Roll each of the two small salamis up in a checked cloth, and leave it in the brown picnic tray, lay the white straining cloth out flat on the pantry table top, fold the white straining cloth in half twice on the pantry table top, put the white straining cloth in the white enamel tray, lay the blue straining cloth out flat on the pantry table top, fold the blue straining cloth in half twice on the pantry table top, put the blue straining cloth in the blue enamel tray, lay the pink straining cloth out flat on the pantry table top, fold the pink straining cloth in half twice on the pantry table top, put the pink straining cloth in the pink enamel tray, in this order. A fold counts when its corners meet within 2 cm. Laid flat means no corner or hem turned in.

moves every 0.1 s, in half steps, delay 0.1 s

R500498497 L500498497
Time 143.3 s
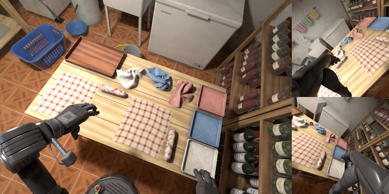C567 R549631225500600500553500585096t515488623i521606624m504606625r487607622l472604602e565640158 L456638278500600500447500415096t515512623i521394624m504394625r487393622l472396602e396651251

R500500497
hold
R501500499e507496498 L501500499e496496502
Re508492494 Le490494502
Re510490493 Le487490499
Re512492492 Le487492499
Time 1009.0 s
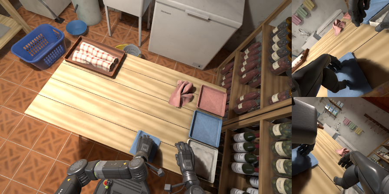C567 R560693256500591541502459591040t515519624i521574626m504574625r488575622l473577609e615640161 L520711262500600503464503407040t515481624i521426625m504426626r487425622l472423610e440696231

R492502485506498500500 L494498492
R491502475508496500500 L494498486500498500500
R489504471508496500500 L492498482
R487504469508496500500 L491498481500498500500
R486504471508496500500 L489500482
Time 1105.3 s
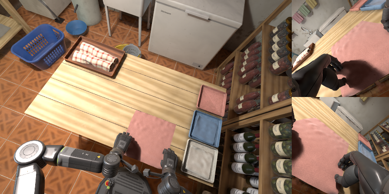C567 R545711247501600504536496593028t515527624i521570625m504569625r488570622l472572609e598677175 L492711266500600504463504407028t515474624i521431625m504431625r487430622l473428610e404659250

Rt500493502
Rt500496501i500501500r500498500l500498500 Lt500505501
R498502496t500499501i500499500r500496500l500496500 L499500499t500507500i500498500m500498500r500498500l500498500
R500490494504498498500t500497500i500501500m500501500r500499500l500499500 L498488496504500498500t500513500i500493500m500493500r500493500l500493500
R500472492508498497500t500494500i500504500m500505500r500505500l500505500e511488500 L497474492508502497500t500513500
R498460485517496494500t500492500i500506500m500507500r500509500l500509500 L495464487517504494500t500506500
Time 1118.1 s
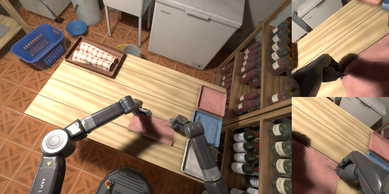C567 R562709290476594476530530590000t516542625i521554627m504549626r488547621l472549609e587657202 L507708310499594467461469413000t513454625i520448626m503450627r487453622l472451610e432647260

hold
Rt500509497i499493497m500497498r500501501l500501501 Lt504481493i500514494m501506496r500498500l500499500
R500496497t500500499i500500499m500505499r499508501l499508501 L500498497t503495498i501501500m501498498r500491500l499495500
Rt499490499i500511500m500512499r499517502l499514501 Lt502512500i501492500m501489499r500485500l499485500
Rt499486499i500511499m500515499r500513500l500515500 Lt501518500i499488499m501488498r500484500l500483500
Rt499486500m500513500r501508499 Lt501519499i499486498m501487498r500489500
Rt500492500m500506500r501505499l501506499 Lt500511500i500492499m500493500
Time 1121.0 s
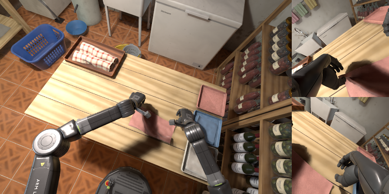C567 R567699302489599508532496595022t515528624i521565625m504566625r488566622l473568609e591655199 L511698321512599498459503409022t515472624i521435625m504435625r487434622l472432610e426645260

hold
R500498497
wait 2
R497506492501494496500 L500498494t500495500i500505500m500505500r500505500l500506500
R495514487502488491500 Le500492500
R494520480504484490500 L500496492t500495500i500505500m500505500r500505500l500506500
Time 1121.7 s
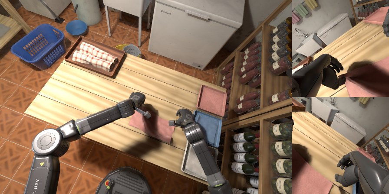C567 R567699301490599508529495595022t515528624i521565625m504566625r488566622l473568609e591655199 L511698320512599499459504409018t515470624i521437626m504437625r487437622l472435610e426644260

R491524478505480488500 L498494490t500495500i500506500m500505500r500505500l500507499
R492528476505478486500 L498496487t500496500i500505500m500505500r500505500l500506500
R491528478505478486500 L500494489t500496500i500506500m500505500r500506500l501506500
R494530483504484490500 L501492487t500495500i500506500m500506500r500506500l501505500
R497530489503492494500 L498492487t500495500i500506500m500505500r500506500l500506500
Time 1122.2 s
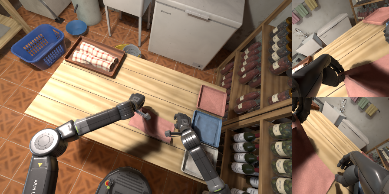C567 R565706296500599511511489599022t515528624i521565625m504566625r488566622l473568609e595659194 L511697318512599499459504409004t515464625i521445626m504445626r487445622l472445610e425643260

R498524496 L498492487t500495500i500507499m500506500r500506500l500506500
R500518497 Lt500494500m500506500r500505500
L498494496t500493500
Li500504499
L500498497t501493497i499505498m500504498
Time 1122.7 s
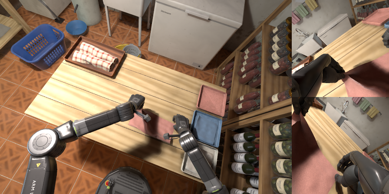C567 R565710296501599512509488599022t515528624i521565625m504566625r488566622l473568609e595661193 L511696316512599499459504409000t515460626i521449626m504450627r487452622l473451610e424643260

Rt501500501 Lt501486495i499509497m501506497
Lt501480493i498511496m501507496
Li499510496
Lt502479493
hold
Rt501500500 L501494496
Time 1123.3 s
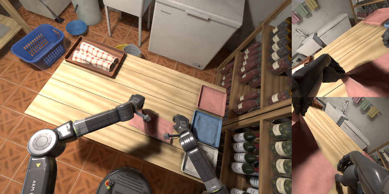C567 R565710296501599512509488599022t515528625i521565625m504566625r488566622l473568609e595661193 L511696316512599499459504409000t515459626i522451625m504452626r487453622l473451610e424643260

L502486489
L506478481
L508472477
L509468473
L509466470
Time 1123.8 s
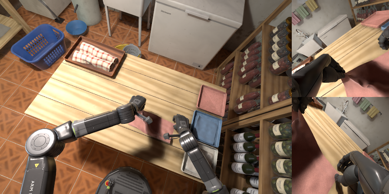C567 R565710296501599512509488599022t515528625i521565625m504566625r488566622l473568609e595661193 L512692313512599499459504409000t515459626i522451625m504452626r487453622l473451610e423641260

L509468467
L506474464504500498500
L504480460506500497500
L502482456507500495500
L501482457508500497500
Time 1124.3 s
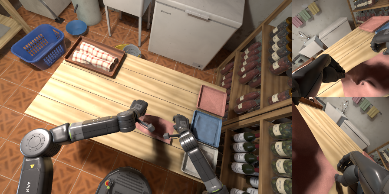C567 R565710296501599512509488599022t515528625i521565625m504566625r488566622l473568609e594661193 L514686304513599502460507409000t515459626i522451625m504452626r487453622l473451610e421639260

L500484456508502497500e486492498
Rt501500499 L500486456507500498500
L498488455508500497500
L498494455510500495500
R499502499 L495500455513500495500
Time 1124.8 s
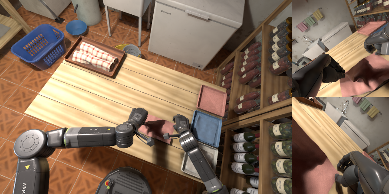C567 R565711296501599512509488599022t515528624i521565625m504566625r488566622l473568609e594661193 L514682293516598510460515410000t515459626i522451625m504452626r487453622l473451610e417638259

Rt500500501 L494506454513500495500
L491508454513502495500
L493512455513502495500
L491518459515500495500e491520495
L493522461517500494500e491524495
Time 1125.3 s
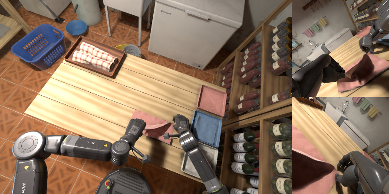C567 R565710296501599512509488599022t515529624i521565625m504566625r488566622l473568609e594661193 L513685282521596521460528413000t515459626i522451625m504452626r487453622l473451610e413642258

L491524462517500494500e493528493
L491526462517500494500e495532493
L493528463517500494500
L496526469514500494500
L498520476511502494500
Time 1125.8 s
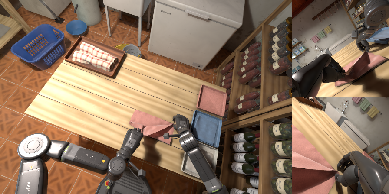C567 R565710296501599512509488599021t515529624i521565625m504566625r488566622l473568609e594661193 L511690275525591534462541417000t515459626i522451625m504452626r487453622l473451610e412650256

L499512486
Rt501499500 L500506492503500500500
hold
hold
hold
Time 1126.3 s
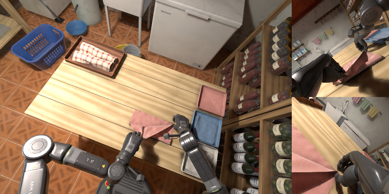C567 R565710296501599512509488599022t515528624i521565625m504566625r488566622l473568609e594661193 L511694271528588538463547420000t515459626i522451625m504452626r487453622l473451610e412654255

Rt500499501
hold
L499498501
hold
hold
hold
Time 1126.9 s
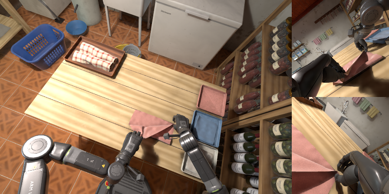C567 R565710296501599512509488599022t515529625i521565625m504566625r488566622l473568609e594661193 L511694272527588538463547420000t515459626i522451625m504452626r487453622l473451610e412654255

hold
L500494508496500502500
L501488517492500503500
L502480527487500505500
L504476531483500506500
Rt501499500 L504476534483500506500e503460508
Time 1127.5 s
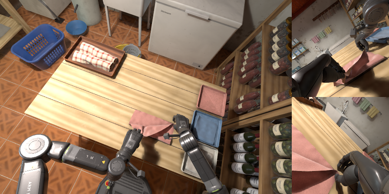C567 R565710296501599512509488599022t515528625i521565625m504566625r488566622l473568609e594661193 L511692275526591533462541417000t515459626i522451625m504452626r487453622l473451610e412651256

L504478537483500506500
L504480539483500506500
Rt500499500 L506484538483500506500
L504488539486500506500
L506490538487500505500
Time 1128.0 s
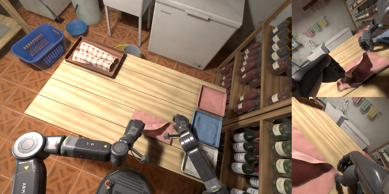C567 R565710296501599512509488599022t515528624i521565625m504566625r488566622l473568609e594661193 L512688284520596519460526412000t515459626i522451625m504452626r487453622l473451610e413643258

L503490530490500505500
L501492520493498502500
L500496508
L501498501500500500500
hold
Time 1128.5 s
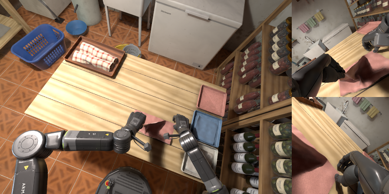C567 R565710296501599512509488599022t515528624i521565625m504566625r488566622l473568609e594661193 L513686291517598512460518410000t515459626i522451625m504452626r487453622l473451610e415640258

hold
Rt501499500
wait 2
R500498497497500500500
R500494497494500500500
R494492497493500502500
R490492493492500500500
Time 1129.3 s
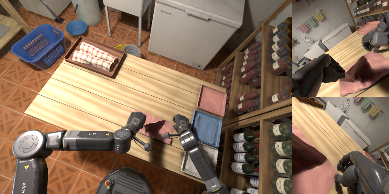C567 R565710296501600509509490599022t516528624i521565625m504566625r488566622l473568609e594660194 L513686291517598512460518410000t515459626i522451625m504452626r487453622l473451610e415640258

R487494491489500500500t499500500
R488498489489500500500
R490502491492500500500
R493506493494500500500
R496506496
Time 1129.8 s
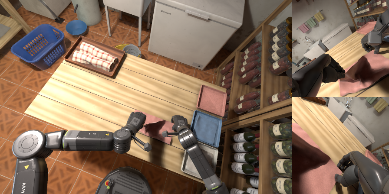C567 R562710294501600501509499600022t515528624i521565625m504566625r488566622l473568609e593659196 L513686291517598512460518410000t515459626i522451625m504452626r487453622l473451610e415640258

R497506497
hold
R500502497t501500500
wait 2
L498496493
Rt502500501 L497494486503500500500
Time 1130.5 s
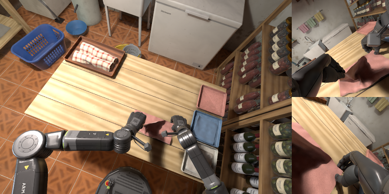C567 R562711293501600500509500600022t514528624i521565625m504566625r488566622l473568609e592659196 L513686291517598512460518410000t515459626i522451625m504452626r487453622l473451610e415640258

L496490478504500498500
L498488473506500497500
L498488473506500497500
L496490475507500498500e497492500
L498492479e497496500
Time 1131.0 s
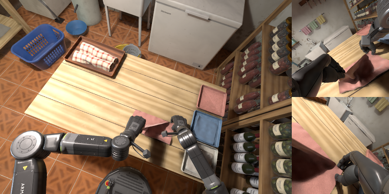C567 R562711293501600500509500600022t515529625i521565625m504566625r488566622l473568609e592659197 L512684286519597516460522411000t515459626i522451625m504452626r487453622l473451610e413641258

Rt502500500 L498492485503500500500e500498500
hold
hold
hold
hold
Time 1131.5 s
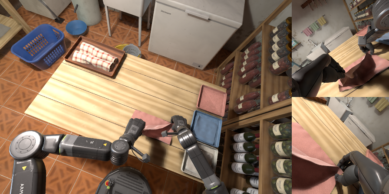C567 R562711293501600500509500600022t515529625i521565625m504566625r488566622l473568609e592659197 L512683283519597518460524412000t515459626i522451625m504452626r487453622l473451610e413640258

hold
hold
hold
L500498497
Rt502499500
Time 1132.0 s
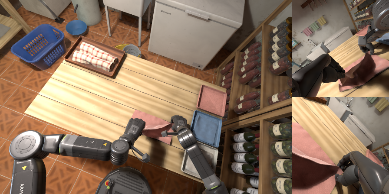C567 R562711293501600500509500600022t515528625i521565625m504566625r488566622l473568609e592659197 L512683283519597518460524412000t515459626i522451625m504452626r487453622l473451610e413640258

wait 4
R500500497
R500496497
hold
hold
hold
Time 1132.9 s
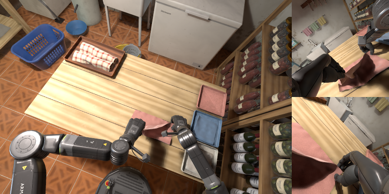C567 R562711293501600500509500600022t516528624i521565625m504566625r488566622l473568609e592659196 L512683283519597517460524412000t515459626i522451625m504452626r487453622l473451610e413640258

hold
R498498496t499503500i500496500m500497500r500496500l500497500
Rt499505500i500495500m500495500r500495500l500495500
R500498494t499505500i500495500r500494500
R500498494t499505500i500494500m500495500r500494500l500495500
